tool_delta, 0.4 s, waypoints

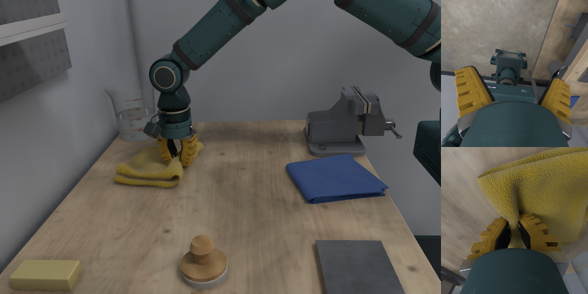R -113 372 768, 0 100 0, -96 0 28, 6. L 606 160 307, 0 100 0, -100 0 9, 87. Camera 1301, -2 41 91, 100 5 0

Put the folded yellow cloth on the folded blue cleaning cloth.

R501489466500500499501 L500500500500500500501
